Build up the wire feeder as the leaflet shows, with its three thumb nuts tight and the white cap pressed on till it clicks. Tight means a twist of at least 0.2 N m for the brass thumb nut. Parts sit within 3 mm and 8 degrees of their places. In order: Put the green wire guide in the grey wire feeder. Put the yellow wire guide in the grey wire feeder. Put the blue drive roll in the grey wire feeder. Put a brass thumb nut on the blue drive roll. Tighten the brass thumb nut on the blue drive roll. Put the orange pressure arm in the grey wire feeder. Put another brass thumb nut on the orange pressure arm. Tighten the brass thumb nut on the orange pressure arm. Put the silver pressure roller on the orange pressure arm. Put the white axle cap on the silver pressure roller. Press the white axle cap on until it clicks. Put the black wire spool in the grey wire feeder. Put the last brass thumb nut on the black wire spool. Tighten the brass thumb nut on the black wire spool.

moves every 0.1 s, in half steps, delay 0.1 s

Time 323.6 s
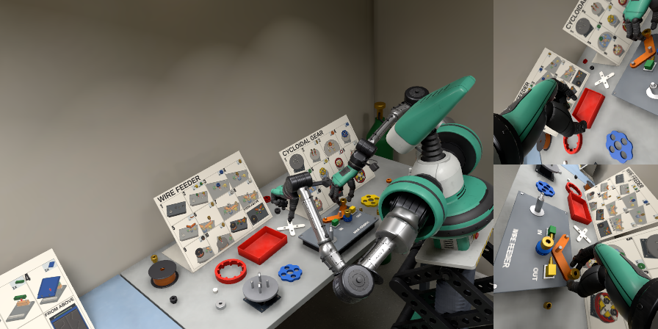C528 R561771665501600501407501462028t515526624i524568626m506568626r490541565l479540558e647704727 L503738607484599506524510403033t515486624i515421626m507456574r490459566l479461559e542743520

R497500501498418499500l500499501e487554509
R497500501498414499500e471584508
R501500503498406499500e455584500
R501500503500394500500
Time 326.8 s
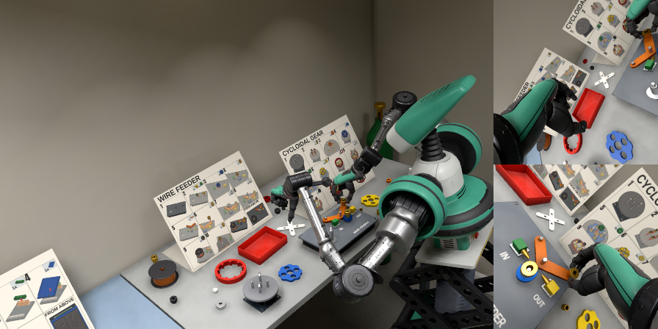C528 R560771665500600498421501562017t514531624i524563625m506563625r490543556l478542551e624704719 L503738607484599506524510403033t515486624i515421626m507456574r490459566l479461559e542743520

R499498497503622499500t501503499i499498499m500498499e401450416
R498498499503600499500t500499500i500501500m500501500e435432419
R500498500503516499500t500499500i500501500m500501500
R500498500501430498500t500498500i500502500m500502500
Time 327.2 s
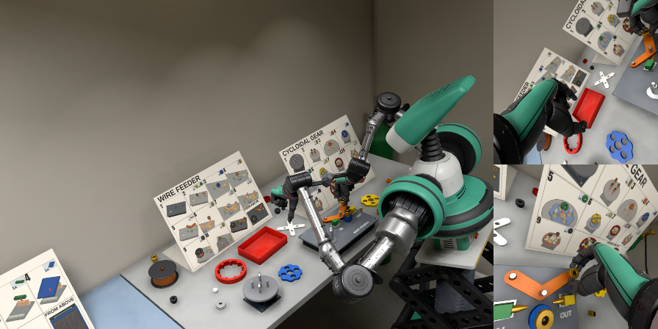C528 R560771665499600500483500599020t513529624i524563625m506564625r490543556l478542551e612695706 L503738607484599506524510403033t515486624i515421626m507456574r490459566l479461559e541743520

R502498501501388498500t500498500i500503500m500502500
R502498501500380500500t500497500i500503500m500502500
R503498499500378500500e609518565
R501500498500380500500t501498500r500499502l500500502e610522557
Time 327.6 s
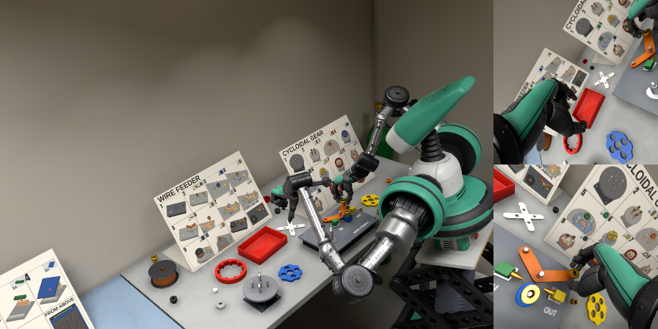C528 R560771665501600500419501558025t514527624i524567625m506567625r490543556l478542551e630697719 L503738607484599506524510403033t515486624i515421626m507456574r490459566l479461559e541743520

R500498500499388502500i500501500m500501500r500498506l501498505
R502500501499398502500r500499504l501497505e574518525
R501500503497408501500r501497504l501498505
R499498502497416501500r501498504l500500503
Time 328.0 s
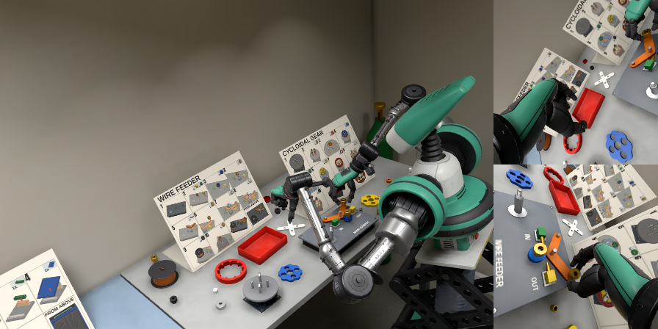C528 R561771665501600501401501484027t515526624i524568625m506568625r490541561l478539556e646700725 L503738607484599506524510403033t515486624i515421626m507456574r490459566l479461559e542743520

R497500501497420501500l500500502
R497498501499420502500r500500502l500500502e497560514
R497500501498416499500r499501502e481592515
R501502503499412497500e465596507
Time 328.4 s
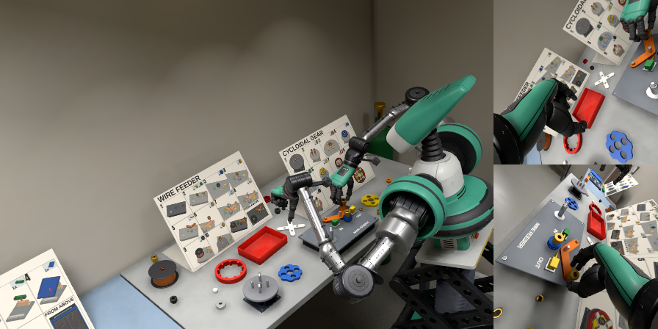C528 R560771665500600501427501432028t515525624i524568625m506568625r491539564l478539559e645712728 L503738607484599506524510403033t515486624i515421626m507456574r490459566l479461559e541744520

R499498502498400499500
R500500500498388499500
R498498499500380500500
R498500499501376498500m500499500e399512457
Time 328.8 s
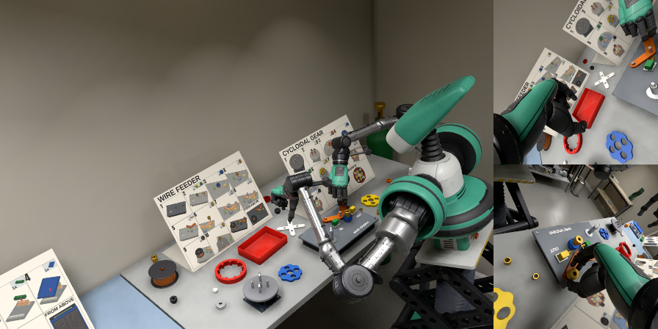C528 R560771665500600500493500400028t515525624i524568625m506568625r490540566l478539559e631723725 L503738607484599506524510403033t515486624i515421626m507456574r490459566l479461559e541743520

R500500500501376498500t500504500i500496500m500495500
R501498498501378498500e406494442
R501498498501412498500t500504500i500496500
R500498500503460499500t500501500i499500500m501500500
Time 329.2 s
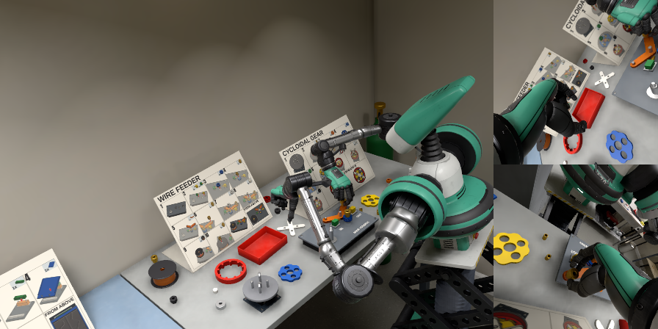C528 R560770665500600499571500430022t515528624i524565625m506564625r490540566l478539559e614723714 L503738607484599506524510403033t515486624i515421626m507456574r490459566l479461559e541743520

Rt501512497i499496499m500496498r500500499l501500499
Rt503525491i498489496m500490495r500500497l501500497
Rt504533485i498484494m499485492
R501500498501534498500t504531487i498486495m499486494r500500497
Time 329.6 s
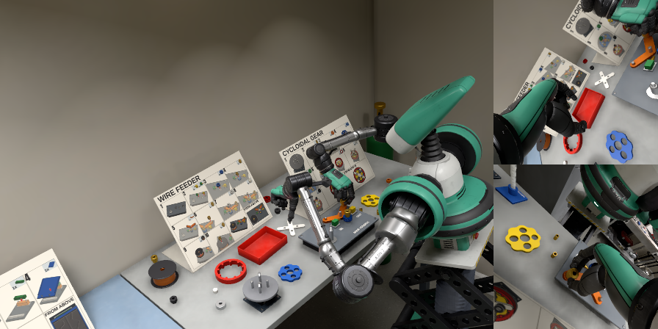C528 R560771665500600500577500436017t515531624i523562625m506562624r490540564l479539558e613723714 L503738607484599506524510403033t515486624i515421626m507456574r490459566l479461559e541743520

R501500498501582498500t504531487i498485495m499485494r500500497l501500498e557500539
R503500499500614500500t503530487l501501498
R503500499499622502500t503528489i498487496m500488495r500500497l500501498e599494553
R501500498500624500500t503524491i498490496m500490496r500501497l500500498
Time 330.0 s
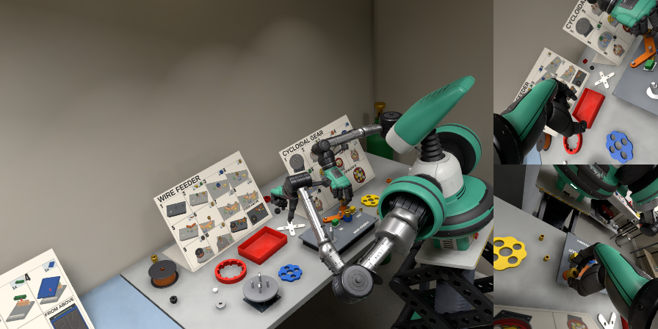C528 R560771665501600501528500404016t514531624i524562625m505561624r490540561l479540555e627722723 L503738607484599506524510403033t515486624i515421626m507456574r490459566l479461559e541743520

R501500498500624500500t503519493i498492497m501492497l500500498
R501500498499614502500t502515495i499494498m501494498r500501498l500501498e585468522
R502500496499600502500t502513496i499495499m500495498r500501498l500501498
R502500496499592502500e545454504
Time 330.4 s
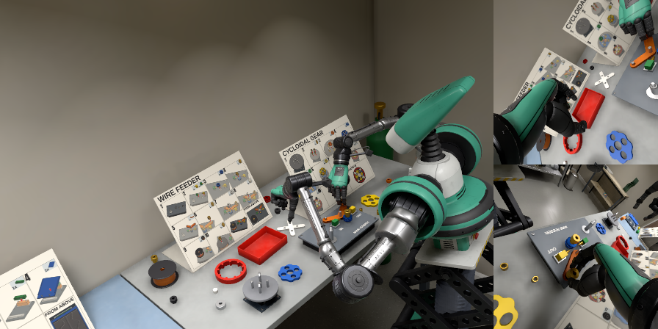C528 R560771665501600500447501415017t514530624i524562625m507562625r490541558l478541552e644717728 L503738607484599506524510403033t515486624i515421626m507456574r490459566l479461559e542743520

R501500498499588502500t503515496m500494498r500501499l500501499
R501500498500586500500t504517495i499494498m500493497r500501499e509460495
R501500498502586501500t504519494i499492498m500491497
R500500496502590501500r499501499e468470489
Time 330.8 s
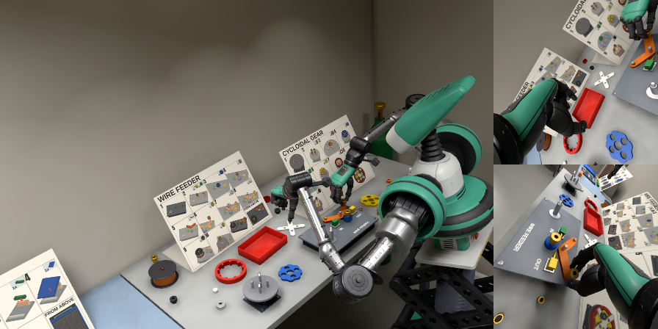C528 R560771665501600499407501464017t514530624i523562625m506562625r490542556l478542551e647709728 L503738607484599506524510403033t515486624i515421626m507456574r490459566l479461559e542743520

R499500497502596501500i499492497
R499500497502604501500
R499500497503614499500t505517495i498493498m500492497e394480461
R499500497503620499500
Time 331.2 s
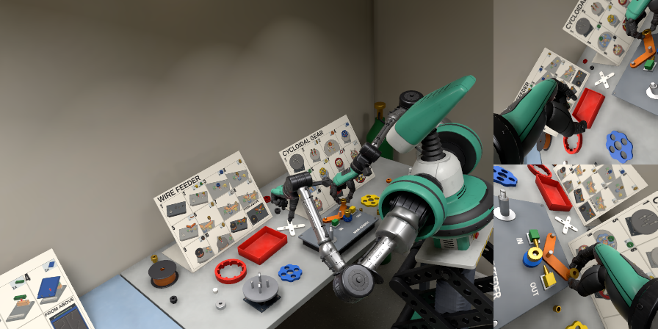C528 R560771665500600499406501533017t513531624i524562625m506562625r489543556l478542551e633705723 L503738607484599506524510403033t515486624i515421626m507456574r490459566l479461559e542743520

R498500499503622499500t504516495i498493498e385488439
R499500497503622499500t501508498i500496499m500496499e395470424
R499500497503622499500t499500500i501500500m499500500e414436408 Le499502502
R499500497503562499500t499499500i500501500m500501500e458440437
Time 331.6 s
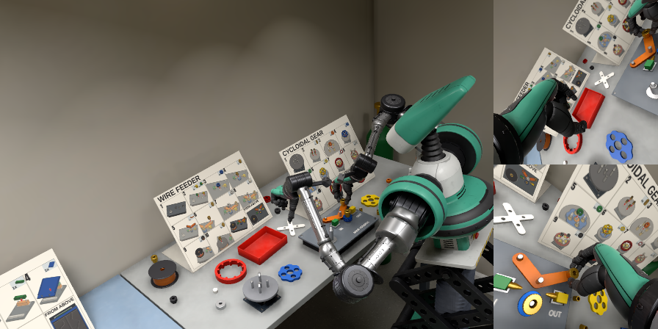C528 R560771665500600499465501594018t514530624i524563625m507563625r489543556l478542551e612698708 L503738607484599506524510403033t515486624i515421626m507456574r490459566l479461559e541743520

R500498500503468499500t500498500i500501500m500501500
R502500501501402498500t501498500i500502500m500501500
R504498502500380500500t500497500i500503500m500502500
R502498501500378500500t500498500i500502499m500502499
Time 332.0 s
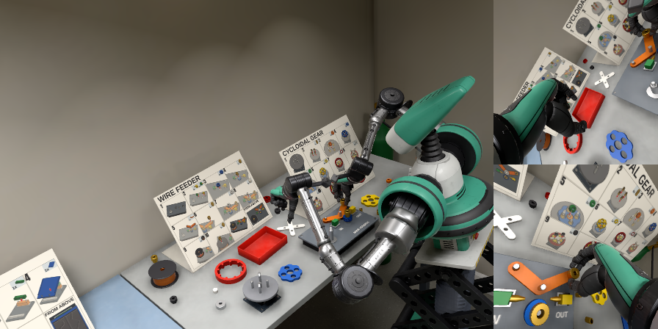C528 R560771665501600500442501581022t514528624i524565625m506566626r489543556l478542551e622695714 L503738607484599506524510403033t515486624i515421626m507456574r490459566l479461559e541744520

R500498500500378500500m500502500r500500501l500500501e614518563
R500500500500384500500t501499500i500501500r500499504l501498503
R500498500499396502500m500501500r501497505l501497504
R502500501499404502500i500502501r500498506l500499504e561522521
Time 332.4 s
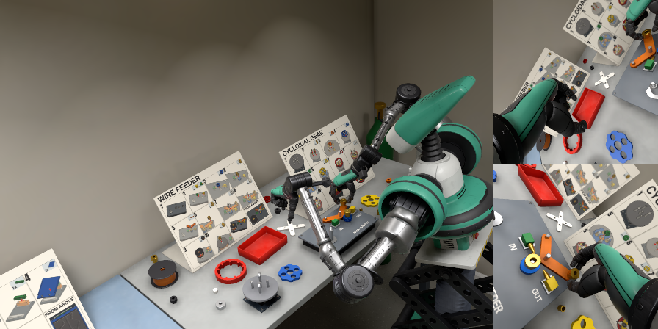C528 R560771665502600500400502510026t514526624i524567625m506568625r490542558l478541553e642699724 L503738607484599506524510403033t515486624i515421626m507456574r490459566l479461559e542744520

R499498502499412502500r500499503l500500503
R496498503497420501500r500500502l500500503
R496498503497424501500r500500502
R497498501498420499500e489566513
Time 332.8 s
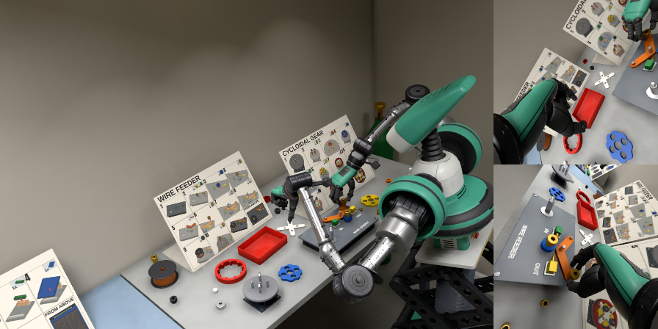C528 R561771665501600500413501450027t514526624i524568626m506568625r490540563l478540557e647703727 L503738607484599506524510403033t515486624i515421626m507456574r490459566l479461559e542743520

R499500502500414500500r500500502l501500501e476596513
R501502503498408499500r500500502l501500501e458592504
R501502503498396499500
R497498501500384500500
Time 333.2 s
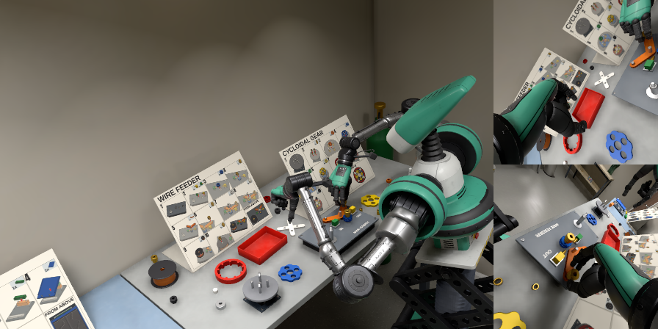C528 R560771665501600500460500409028t514526624i524568626m506568625r490540565l479540559e639720727 L503738607484599506524510403033t515486624i515421626m507456574r490459566l479461559e541744520

R499498497500378500500e400516462
R501498498501376498500t501502500i500496500m500497500l500499501
R500498500501376498500t501504500i500494500m500495500e399498443
R500500500501388498500
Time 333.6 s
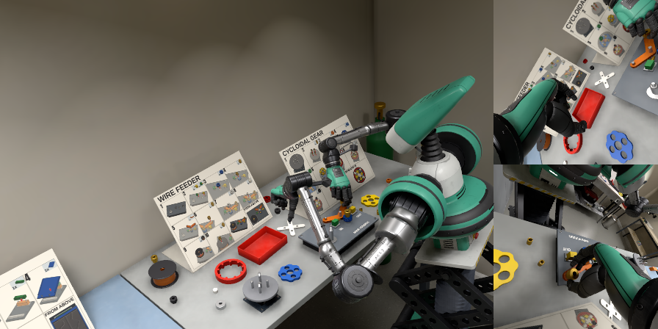C528 R560771665499600500544500410025t515527624i524566626m506567625r490540566l479539560e619723718 L503738607484599506524510403033t515486624i515421626m507456574r490459566l479461559e541743520

R498498499503432499500t500499500i500499500m500501500
R501498498504474497500t501510497i499496498m500497498r500501499l500501499
Rt502524492i498489496m500490496r500500497l501500497
Rt502526490i498487495m500488495l501500497
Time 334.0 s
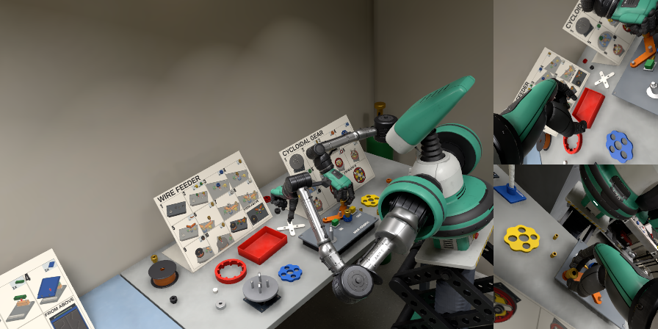C528 R560771665501600500577499436019t515529624i524562625m506563624r490540565l478539559e612723713 L503738607484599506524510403033t515486624i515421626m507456574r490459566l479461559e541744520

R500500500502512501500t503530488i498486495m499489495r500500497l501501497
R501500498502554501500t504532486i497485494m499488494r500500497l501501497e536496527
R503500499502596501500t503529488i497486495m499489495r500500497
R503500499500618500500t503523492i498489497m500492497r500500497l500500498e592498554
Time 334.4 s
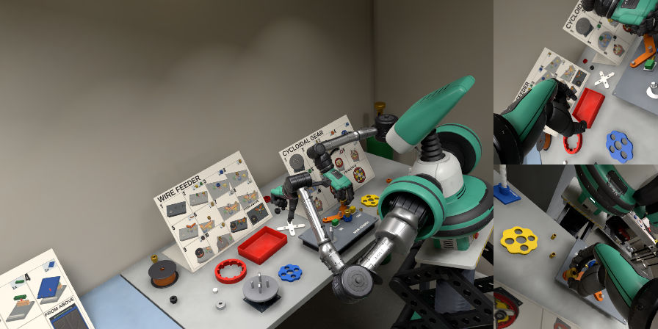C528 R560771665500600501558500419016t515531623i524562625m506561623r490540561l479540555e619723718 L503738607484599506524510403033t515486624i515421626m507456574r490459566l479461559e541744520

R503500499500622500500t503521493i499490497m500493498r500501497l500500498
R501500498500622500500t503522492m500493497l500500498e602484541
R501500498499620502500t503521493r500501498l500501498
R501500498499610502500t503519493i498491497m500494497e580460519
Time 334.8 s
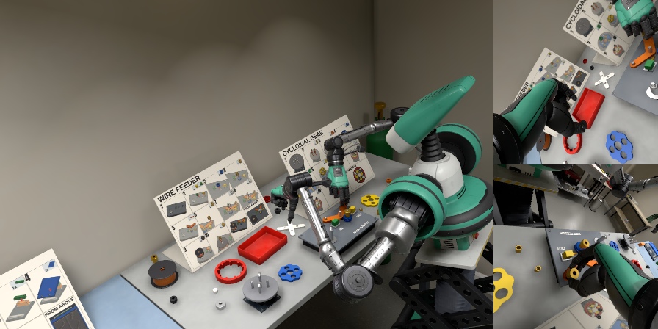C528 R560771665501600501475501403016t514531623i524562625m506562624r490541558l479540553e639720727 L503738607484599506524510403033t515486624i515421626m507456574r490459566l479461559e541744520

R501500498499598502500t504517494i498492497r500501498l500501499
R501500498499590502500t504517495m500495498l500501499
R499500497499586502500t504519494i498491497m500493498r499501499e521462499
R500498496502586501500t504522493i498490497m500492497r499502499e499454493
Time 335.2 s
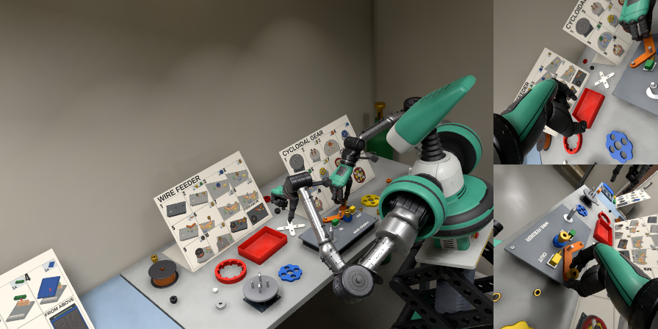C528 R560771665501600499419500442017t514530623i524562625m506562624r490542556l478542551e648712728 L503738607484599506524510403033t515486624i515421626m507456574r490459566l479461559e541744520

R502500496502588501500t505523492
R499500497502592501500t505525491i498487496m500489496
R499500497502598501500t505523492i498487496e434480481
R499500497502608501500t505521493i498488496m500489496
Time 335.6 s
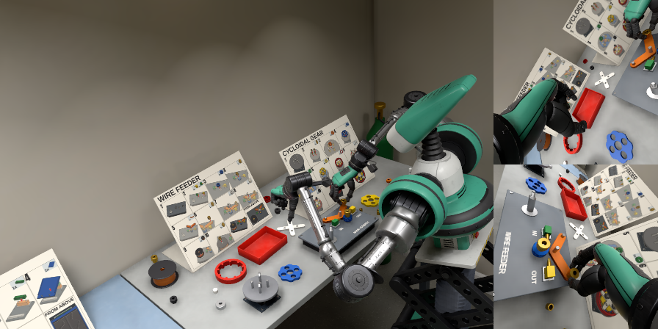C528 R560771665501600499400501502016t514531623i524562625m506562624r490543556l478542551e641706726 L503738607484599506524510403033t515486624i515421626m507456574r490459566l479461559e542743520

R498500499502618501500t505520493i498489496m500490496e389476454
R498500499503622499500t505517495i499491497m500492497
R498500499503622499500t504513497i499493498m500494498e387494435
R499500497503622499500t501505499i499498500m500498500e400470422
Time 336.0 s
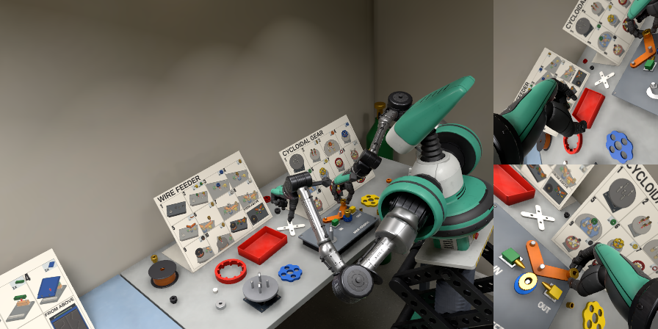C528 R560771665500600499435501576017t514531624i524562625m506562624r490543556l478542551e619704716 L503738607484599506524510403033t515486624i515421626m507456574r490459566l479461559e541743520

R499500497503606499500t499500500i499501500m500501500e429436414
R499500497503526499500t499499500i500501500m500501500e482438455
R500498500501438498500t500498500i500501500m500502500
R504500502501388498500t500498500i500502500
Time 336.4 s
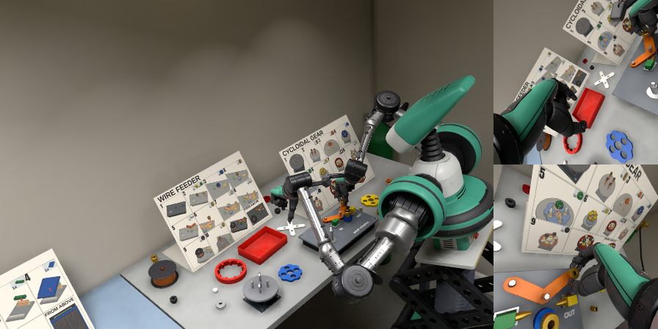C528 R560771665500600500472500596020t513529624i524564626m506565625r490543556l478542551e615694708 L503738607484599506524510403033t515486624i515421626m507456574r490459566l479461559e541744520

R502498501500378500500t500497499i500503499m500502499
R500498500500378500500e606518565
R500498500499380502500t500498500i500502500m500501500
R500498500499388502500t501499500r500498502l500499502e599526544
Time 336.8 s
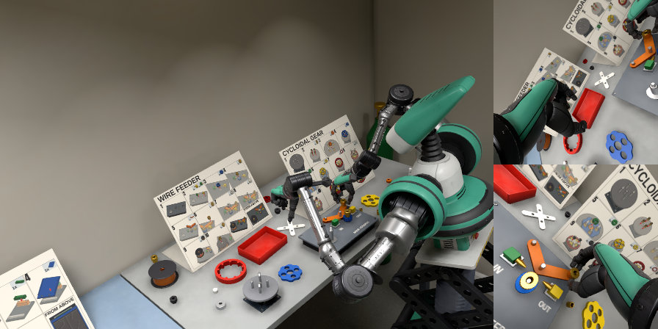C528 R560771665502600500409502541026t513526623i524567625m506567624r490543556l478542551e635697721 L503738607484599506524510403033t515486624i515421626m507456574r490459566l479461559e542744520

R502500501499400502500t501499501m500501501r500499504l501498503
R499498502499408502500i500501500r500498507l501498505e552516517
R499500502497416501500t501500501l500499503
R499498502497422501500r500500502l500500502
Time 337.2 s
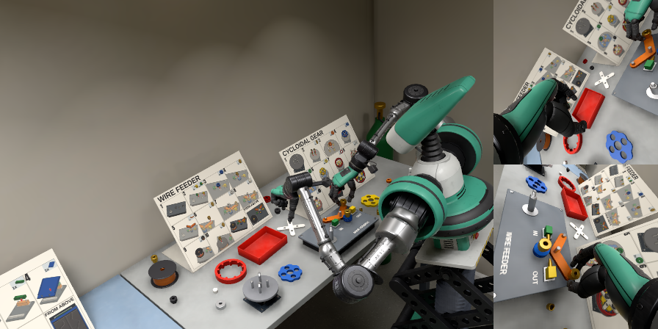C528 R561771665501600501405501470028t514525624i524568625m506568625r490541561l479540555e647701726 L503738607484599506524510403033t515486624i515421626m507456574r490459566l479461559e542744520

R499500502498424499500t501500500r500500502l500500502e500550513
R496500503500418500500r500500502e484580514
R499502502498412499500e469596509
R499500502498402499500m500501500r500500502l501500502
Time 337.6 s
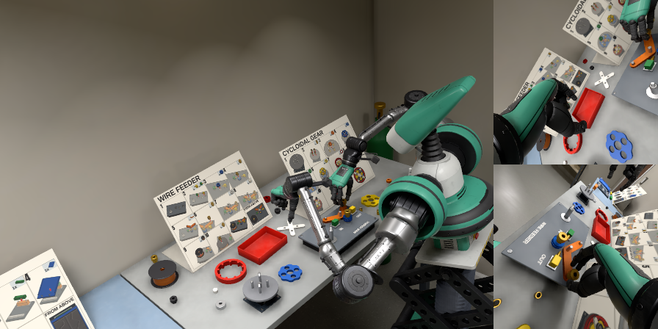C528 R560771665500600501436501423028t515525624i524569625m506568625r490541564l478540557e644715728 L503738607484599506524510403033t515486624i515421626m507456574r490459566l479461559e541744520

R500500500500390500500
R500498500500380500500
R500500500501378498500r500499501
R498500499501378498500t500505500i500495500m500495500e396506449
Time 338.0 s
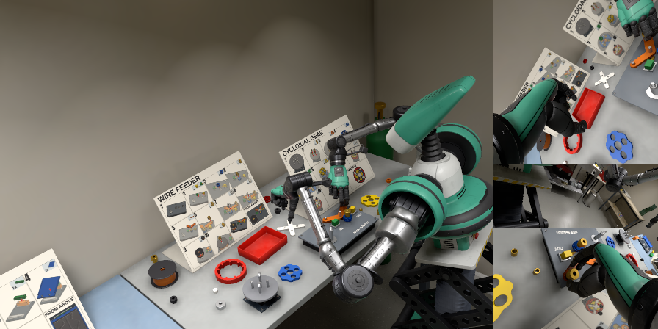C528 R560771665500600500511500401029t515525624i524569625m506569625r490541566l479539559e627723723 L503738607484599506524510403033t515486624i515421626m507456574r490459566l479461559e541744520

R499500497501376498500
R501498498501402498500i500495500m500495500e426492450
R501498498504450497500t500504499i500499499m500499499
Rt501516495i499495498m500495497r500501498l500500498
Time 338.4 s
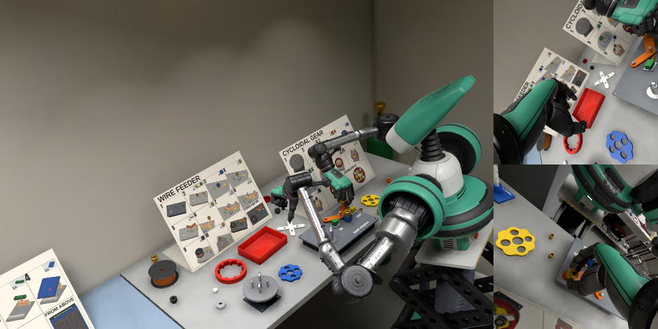C528 R560771665500600499576499435021t515528625i524564625m506564625r490540566l479539559e613722714 L503738607484599506524510403033t515486624i515421626m507456574r490459566l479461559e541744520

R502500501t502528489i498489496m500490495r500500497
Rt503534485i498485495m500487494r500500497l501500497
R503498499502526501500t504535483i498484494m499486493r500500497
R503498499502574501500t504536483i497483493m499484493r500500497l501501498e551502536
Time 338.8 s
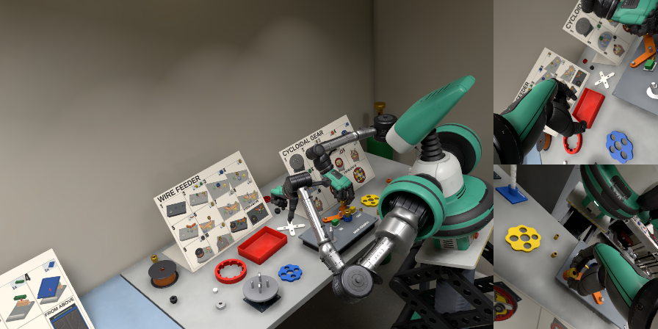C528 R560771665501600500576500435016t516531624i524562624m506562624r490540563l479540557e614722714 L503738607484599506524510403033t515486624i515421626m507456574r490459566l479461559e541744520

R503500499500608500500t504533485i497484494m499485494r500500497l500500498
R504500497500622500500t504530487i497486495m500487495r500500497l500500498e596494554
R504500497500624500500t504526490i498488496m500490496l500500498
R501500498500624500500t503522492i499491497m500492497r500501497l500501498e602478537
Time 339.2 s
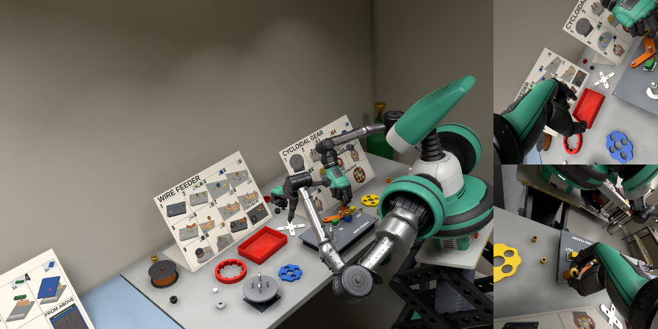C528 R560771665501600501511501401016t515531624i523562624m506561624r490540560l479540554e631722725 L503738607484599506524510403033t515486624i515421626m507456574r490459566l479461559e541744520

R501500498500618500500t503519494i499492498m500493498l500501498
R502500496499606502500t502516495i499493498m500494498r500501498l500501498e569456514
R502500496499594502500t502514496i499494498m500495498r500501499
R502500496499588502500t503513496i499495499m500496498r500501499l500501499
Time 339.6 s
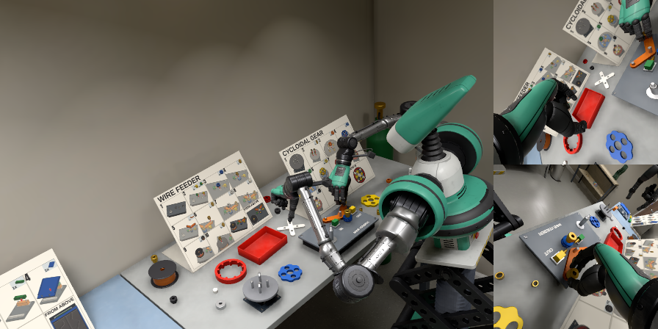C528 R560771665501600500436501423017t514530624i524562625m506562624r490541557l478541551e646714728 L503738607484599506524510403033t515486624i515421626m507456574r490459566l479461559e541744520

R500500496500586500500t504515496m500495498r500501499e513460497
R502500496500586500500t504519494i499493498m500493497r499501499
R502500496500590500500t505521493i499492497m500492497r499501499e476470490
R499500497500596500500t505520493
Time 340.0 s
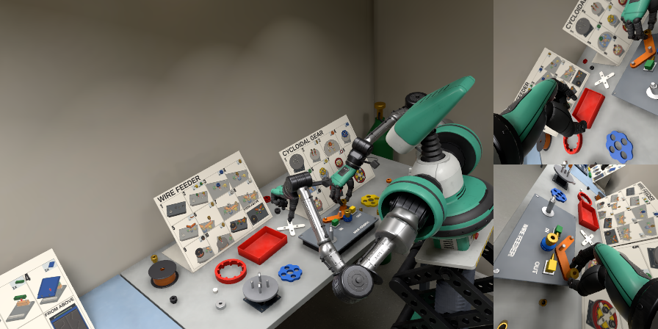C528 R560771665501600500403501475017t514531624i524562625m506562624r490542556l478542551e646708727 L503738607484599506524510403033t515486624i515421626m507456574r490459566l479461559e541744520

R499500497502602501500t505519494e427476477
R499500497502612501500r500501500
R499500497502620501500e384482450
R499500497502624501500e380488436
